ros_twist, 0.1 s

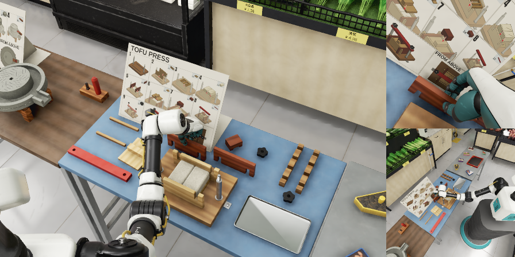R 639 -276 74, -6 3 -100, 87 -49 -7, 7, tips 15 36 124, 24 58 125, 6 58 125, -10 40 61, -21 40 55. Base. Camera -284 -354 1228, 65 4 -76, 1 -100 -4

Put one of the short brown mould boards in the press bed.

twist: {linear: {x: -0.034, y: -0.016, z: 0.198}, angular: {x: 0.00, y: 0.00, z: 0.35}}
gripper: {position: 0.000}
thumb: {thumb_x: 0.000, thumb_y: 0.000, thumb_z: 0.000}
index: {index_x: 0.000, index_y: 0.000, index_z: 0.000}
middle: {middle_x: 0.000, middle_y: 0.000, middle_z: 0.000}
ring: {ring_x: 0.000, ring_y: 0.000, ring_z: 0.000}
little: {little_x: -0.005, little_y: -0.005, little_z: -0.010}
cmd_vel: {linear: {x: 0.000, y: 0.000}, angular: {z: 0.00}}
